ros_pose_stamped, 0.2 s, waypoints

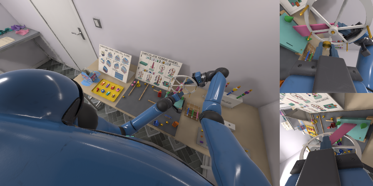R 679 -82 246, -5 71 -71, -1 -71 -71, 0. L 569 -78 223, 85 -41 -32, 10 -47 88, 27. Base. Camera 93 31 823, 49 24 -84, 44 -90 0
right_pose: {position: {x: 0.6787, y: -0.0820, z: 0.2457}, orientation: {x: -0.923, y: -0.005, z: 0.025, w: 0.383}}
right_gripper: {position: 0.0000}
left_pose: {position: {x: 0.5688, y: -0.0783, z: 0.2230}, orientation: {x: 0.757, y: 0.290, z: 0.400, w: 0.427}}
left_gripper: {position: 0.0265}
base: {forward: 0.0000, left: 0.0000, turn_left: 0.000}

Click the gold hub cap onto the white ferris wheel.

right_pose: {position: {x: 0.6788, y: -0.0820, z: 0.2456}, orientation: {x: -0.923, y: -0.005, z: 0.025, w: 0.383}}
left_pose: {position: {x: 0.5879, y: -0.0745, z: 0.2345}, orientation: {x: 0.733, y: 0.268, z: 0.440, w: 0.444}}
left_gripper: {position: 0.0196}
base: {forward: 0.0001, left: 0.0000, turn_left: 0.000}
